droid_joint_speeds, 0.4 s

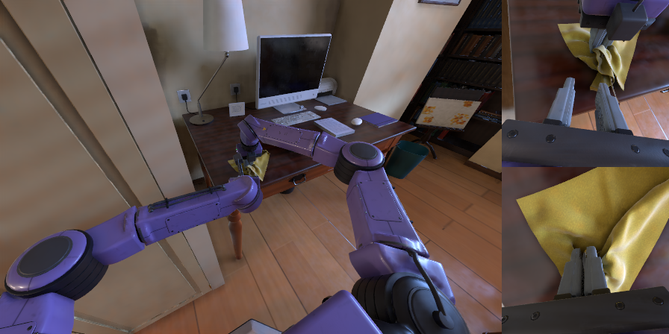R joints 103 43 77 75 64 93 14, 646 -284 26, 22 -4 -97, -17 -99 0, 7. L joints 92 -6 86 85 15 81 56, 537 -217 61, 75 -33 -57, -41 -91 0, 30. Torso joints 538. Camera 126 -38 504, 68 -34 -65, -45 -89 0

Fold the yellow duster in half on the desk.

[0.00, 0.01, 0.00, 0.00, 0.05, -0.04, -0.23, 0.94, -0.17, -0.15, 0.00, -0.36, -0.01, -0.34, -0.07, 0.77, 0.000]
